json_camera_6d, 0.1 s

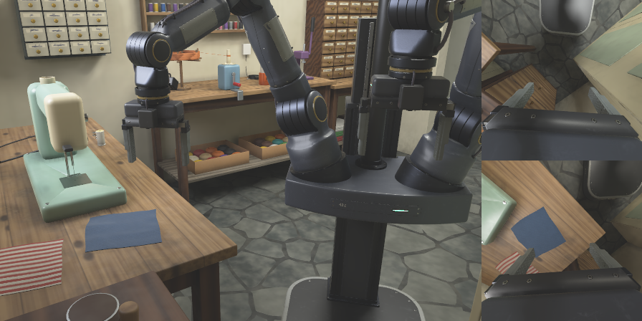R -176 -6 855, 1 94 34, 98 6 -18, 110. L 267 -18 673, 1 94 34, 97 7 -21, 110. Camera 463, 0 -94 -34
{"right": {"position": [-0.176, -0.006, 0.855], "rotation": [0.189, -0.340, 0.921, 0.982, 0.058, -0.180], "gripper": 0.110}, "left": {"position": [0.267, -0.018, 0.673], "rotation": [0.225, -0.336, 0.915, 0.974, 0.071, -0.214], "gripper": 0.110}}

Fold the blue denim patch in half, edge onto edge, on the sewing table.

{"right": {"position": [-0.211, 0.015, 0.859], "rotation": [0.111, -0.345, 0.932, 0.994, 0.030, -0.108], "gripper": 0.077}, "left": {"position": [0.267, -0.018, 0.673], "rotation": [0.225, -0.335, 0.915, 0.974, 0.072, -0.214], "gripper": 0.110}}
